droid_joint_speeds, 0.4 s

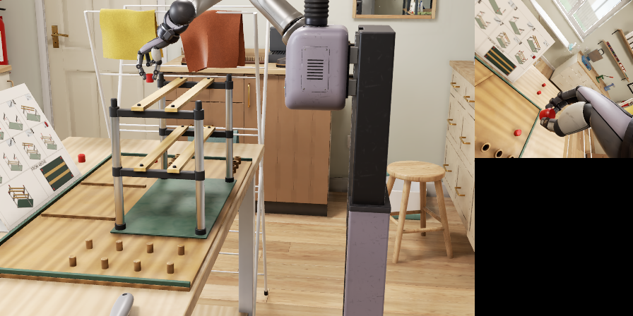R joints 136 21 57 105 -90 -65 89, 509 1 280, 0 0 -100, 98 -17 0, 13, tips 13 27 104, 21 53 105, 5 53 105, -8 36 47. Torso joints 839. Base. Camera -18 1762 556, 15 -95 -27, -99 -16 0

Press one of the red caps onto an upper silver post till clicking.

[0.16, -0.44, 0.36, -0.30, 0.38, -0.32, 0.07, 1.00, 0.000, 0.000, 0.000, 0.000, 0.000, 0.000, 0.000, 0.000, 0.000, 0.000, 0.000, 0.000, -0.001, 0.000, 0.000, 0.000]
